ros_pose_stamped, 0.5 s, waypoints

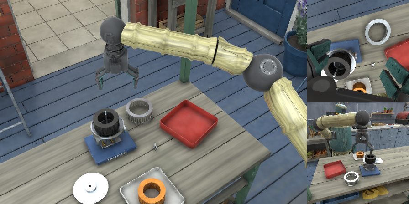R 948 -149 1016, 1 0 -100, -72 -70 -1, 112. Base. Camera 277 428 1808, 46 -53 -71, -75 -66 0
pose: {position: {x: 0.9478, y: -0.1488, z: 1.0162}, orientation: {x: -0.921, y: 0.389, z: -0.003, w: 0.004}}
gripper: {position: 0.1116}
base: {forward: 0.0000, left: 0.0000, turn_left: 0.000}

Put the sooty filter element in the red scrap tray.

pose: {position: {x: 0.9163, y: -0.0524, z: 0.9829}, orientation: {x: -0.921, y: 0.389, z: -0.002, w: 0.004}}
base: {forward: 0.0002, left: 0.0000, turn_left: 0.000}
